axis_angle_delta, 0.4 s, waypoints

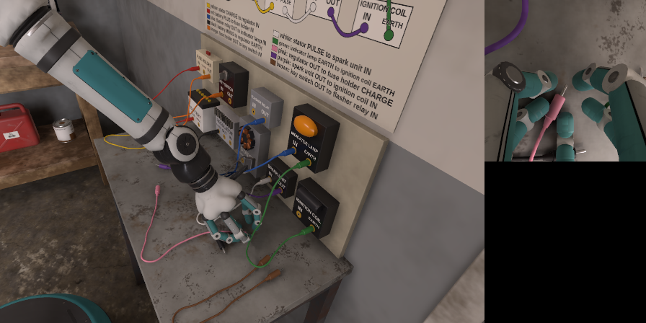R 564 -405 26, 35 -43 -83, -90 -40 -18, 35, tips 0 -26 146, 24 -8 146, 15 20 146, -15 20 146, -24 -8 147. Base. Camera 216 -711 553, 59 55 -59, 71 -70 5

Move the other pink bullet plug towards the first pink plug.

position: 0.0 0.1 -0.4; gripper: 3.4; thumb: 0.0 0.0 0.0; index: 0.0 0.0 0.0; middle: 0.0 0.0 0.0; ring: 0.0 0.0 0.0; little: 0.0 0.0 0.0
base: 0.0 0.0 0.0
